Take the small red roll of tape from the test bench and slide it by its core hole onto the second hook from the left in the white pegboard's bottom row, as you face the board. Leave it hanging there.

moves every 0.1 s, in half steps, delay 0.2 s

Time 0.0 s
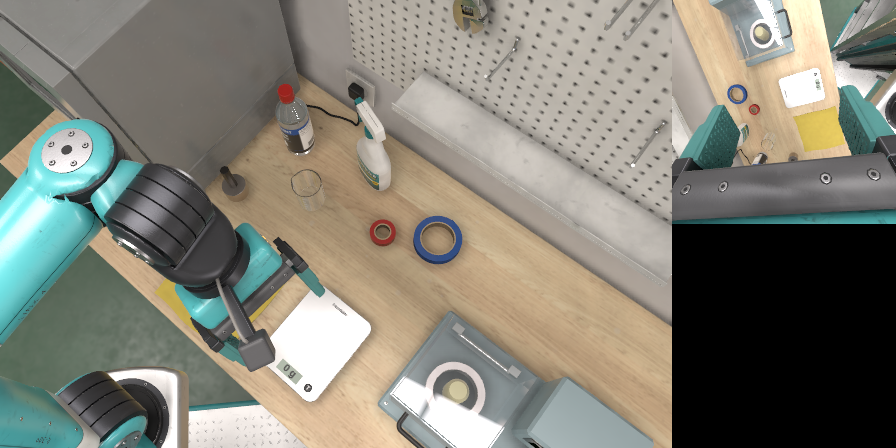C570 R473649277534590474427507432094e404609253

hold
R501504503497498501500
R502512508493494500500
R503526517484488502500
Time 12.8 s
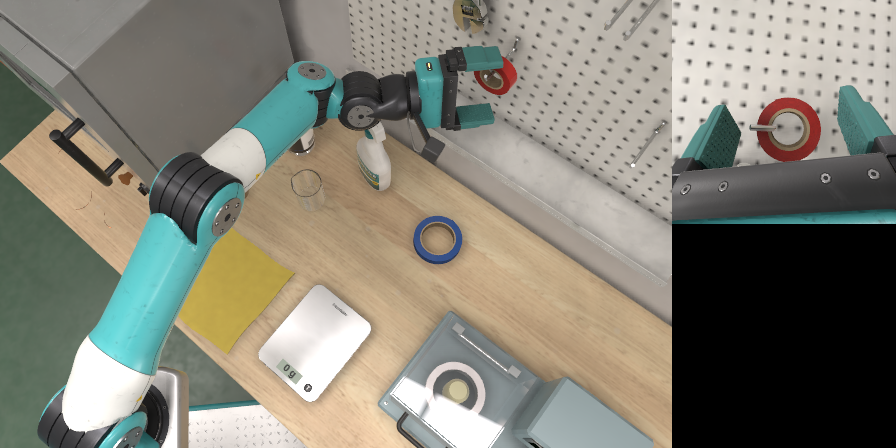C570 R544679366600500508502595470092e445655316

R458514451473498518500
R462514453472498517500
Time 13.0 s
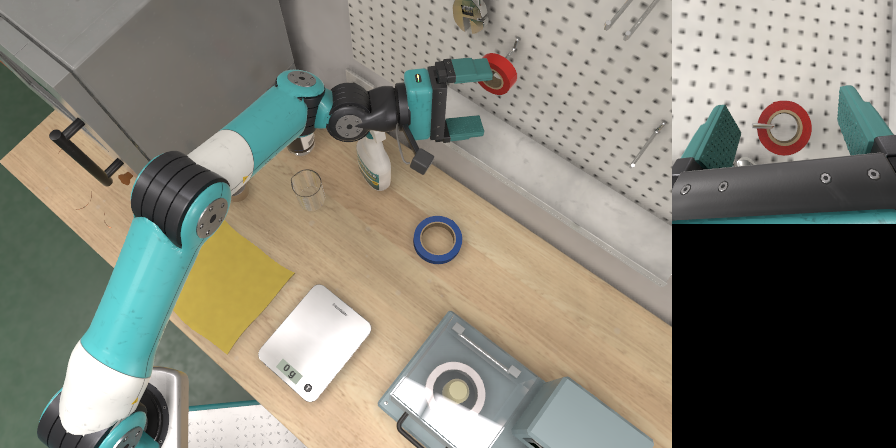C570 R539680361600503508500594467092e442649313

R464518457475498517500
R465516458478498514500
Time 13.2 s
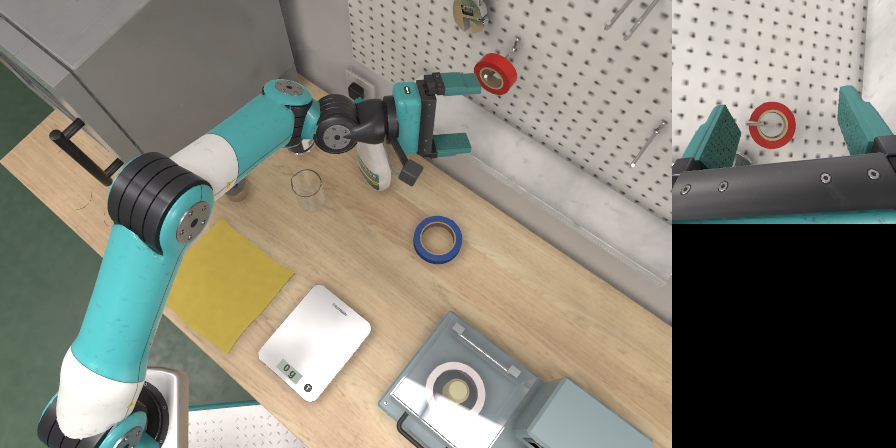C570 R536681357599508508496592460092e439642309

R472514470486500510500
R484510480
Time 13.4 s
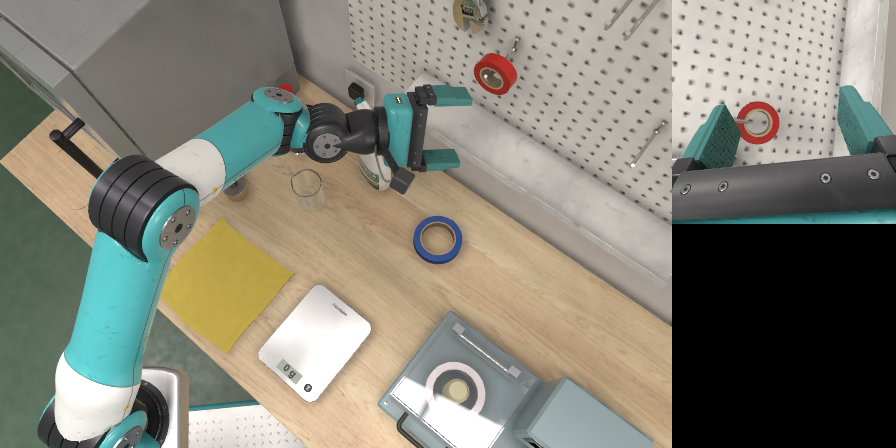C570 R531683351598516508490586450092e437637305

R492506490
hold
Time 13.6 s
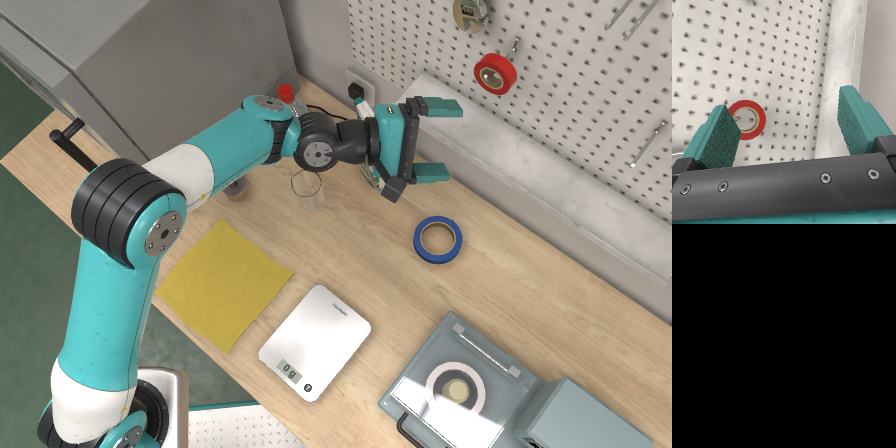C570 R528684347598521507487582445092e435634303

hold
hold
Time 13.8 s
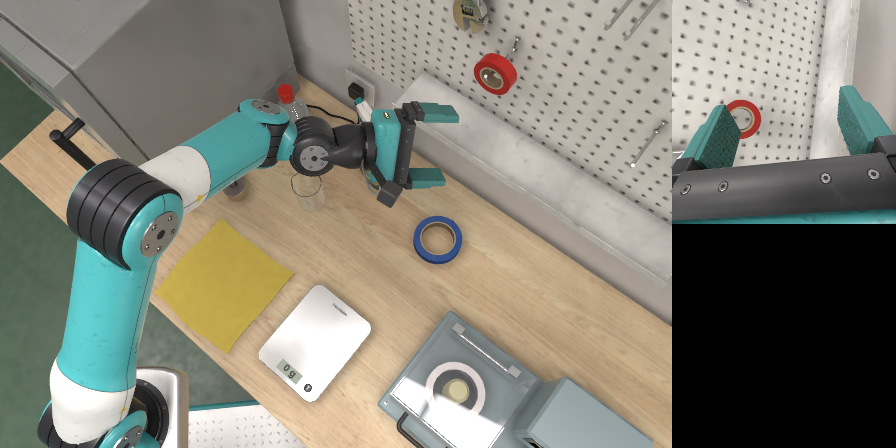C570 R527685346598521507486582444092e435634303

hold
hold
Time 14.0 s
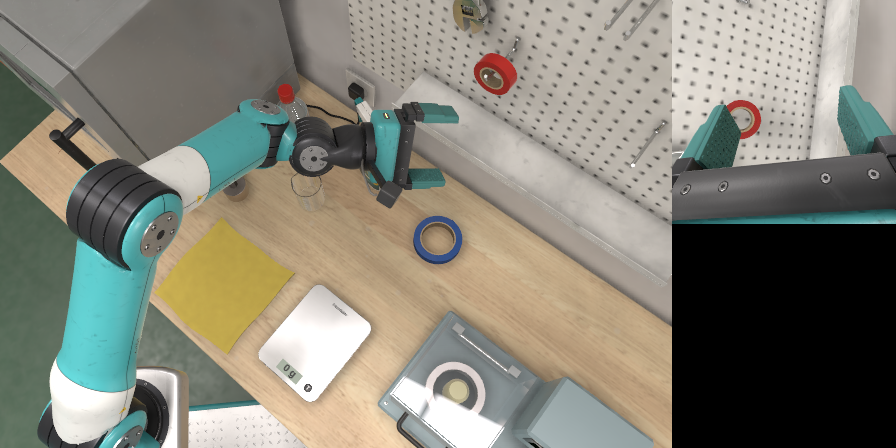C570 R527685346598521507486582444092e434634303

hold
hold
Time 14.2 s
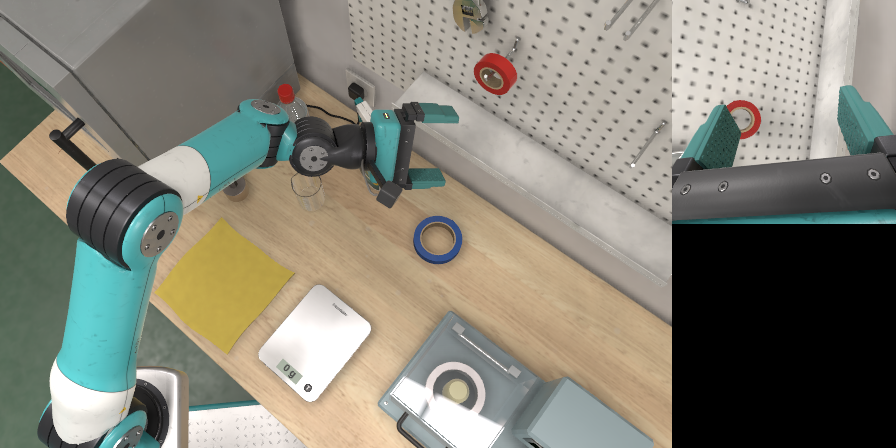C570 R527685346598521507486582444092e434634303

hold
hold
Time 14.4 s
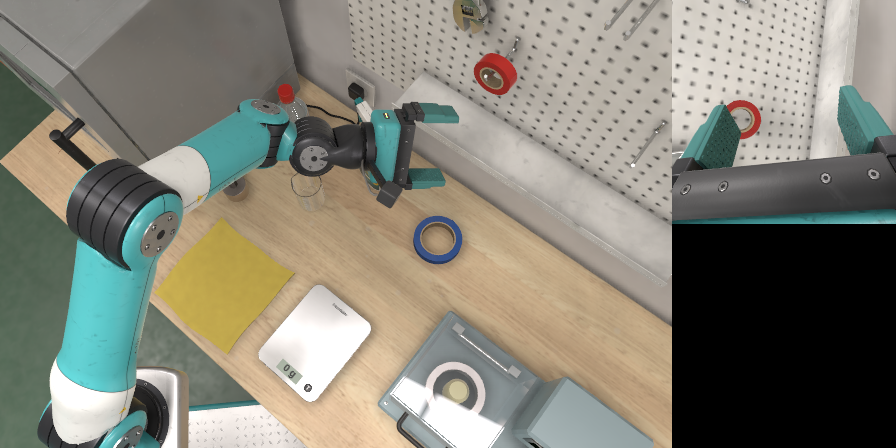C570 R527685346598521507486582444092e435634303

hold
hold
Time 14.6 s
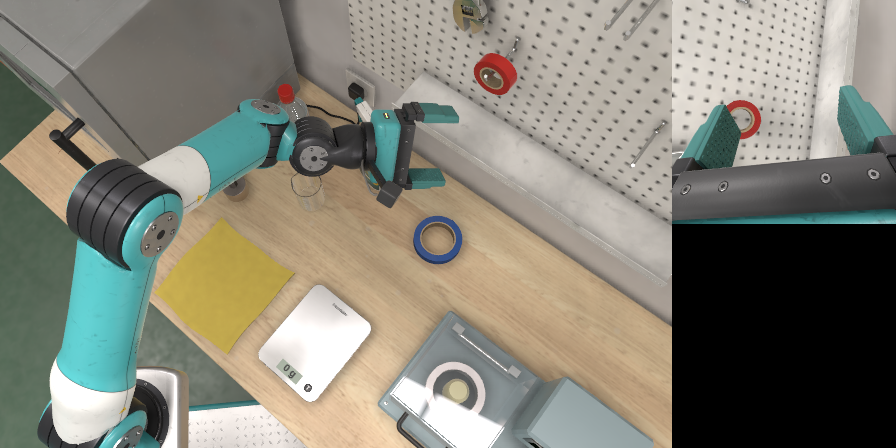C570 R527685346598521507486582444092e435634303

done
